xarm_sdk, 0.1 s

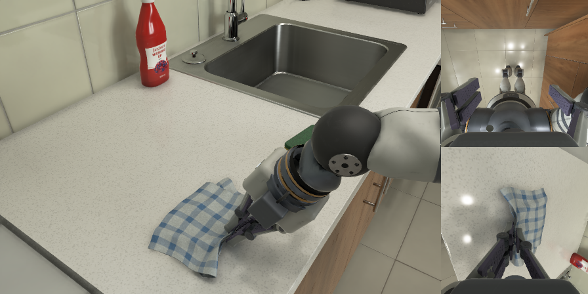R 375 -527 40, 0 -52 -86, -1 -86 52, 3. L 280 -21 217, 0 0 -100, 0 -100 0, 120. Camera 699 -331 456, -66 -46 -59, -58 82 0
right.set_servo_cartesian([375.0, -527.0, 39.9, 149.0, -0.1, -0.3])
right.set_gripper_position(20)
left.set_servo_cartesian([280.5, -21.4, 217.2, 180.0, 0.0, 0.0])
left.set_gripper_position(850)

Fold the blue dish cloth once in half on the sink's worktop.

right.set_servo_cartesian([375.0, -527.0, 43.9, 149.0, -0.1, -0.3])
right.set_gripper_position(191)
